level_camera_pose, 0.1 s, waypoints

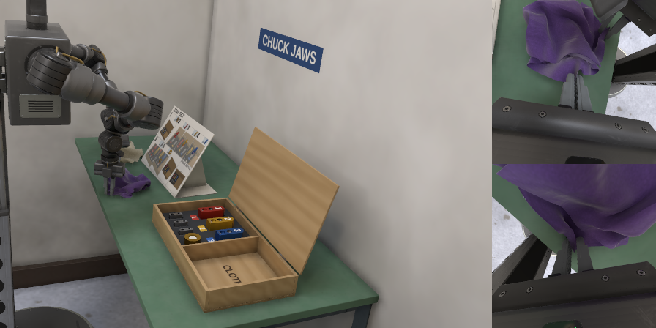R -442 867 1821, 0 100 0, 100 0 -2, 11. L -448 809 1967, 23 85 -48, -91 1 -42, 2. Base. Camera 880, 4 35 93, 99 -12 0
R389717705500600500600500498011 L388702742523585452409501458002 B500500500

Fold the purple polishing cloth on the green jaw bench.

R389717705500600500600500497006 L388702742523585453409501458004
